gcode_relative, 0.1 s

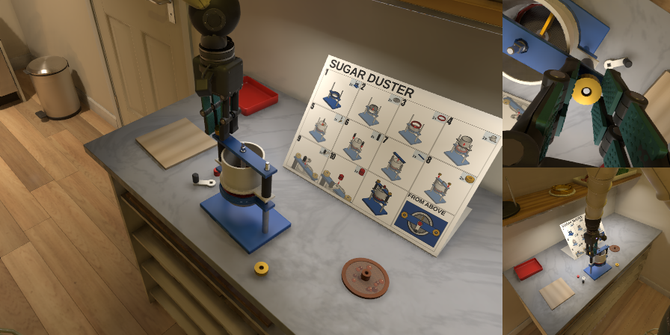R 569 -371 217, 1 0 -100, 26 97 0, 24. Base. Camera -46 -654 680, 72 25 -65, 33 -94 0

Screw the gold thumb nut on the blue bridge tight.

G91 G1 X0.0 Y0.0 Z0.0 A0.0 B0.0 C-0.3 S14.8
